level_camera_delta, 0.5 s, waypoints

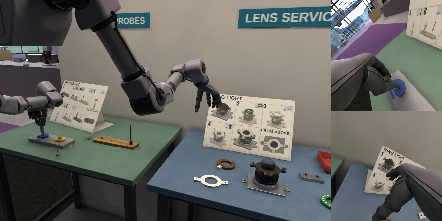R 189 279 1035, 0 100 7, 71 -5 70, 96, tips 15 -12 123, 26 105 124, 5 106 125, -16 106 122, -40 102 103. L -663 417 1156, -1 100 0, 86 0 -51, 10, tips 15 -33 125, 21 -59 125, 5 -59 126, -11 -40 62, -27 -38 56. Base. Camera 1399, 1 28 96, 100 -2 0

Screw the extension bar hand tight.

R500500500t500500500 L500501498499609500490t501481494i499509497m500510496r500499496l500499496 B500499500
